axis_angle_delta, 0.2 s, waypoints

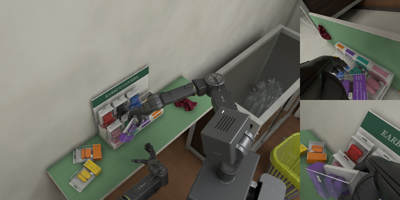R 538 -213 1051, -3 23 -97, 100 -1 -3, 27, tips 13 17 105, 17 57 106, 4 55 105, -11 52 102, -23 55 92. L 440 -97 1003, 98 0 -22, 8 94 34, 81, tips 13 19 99, 17 -98 99, 4 -98 100, -10 -99 97, -24 -96 80. Base. Camera 93 479 2207, 30 -57 -76, -87 -49 3

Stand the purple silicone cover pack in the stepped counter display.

right position: 0.0 0.0 0.0; rotation: 0.18 -0.82 -0.54 0.4; gripper: 1.2; thumb: 0.2 2.4 -0.6; index: 0.0 -1.4 -0.5; middle: 0.0 -0.8 -0.3; ring: 0.1 -0.4 -0.1; little: 0.0 0.1 0.0
left position: -0.9 -3.0 0.2; rotation: 0.67 -0.55 -0.50 12.1; thumb: 0.1 0.0 0.0; index: 0.0 0.0 0.0; middle: 0.0 -0.1 0.0; little: 0.0 0.0 0.0
base: 0.0 0.0 0.1
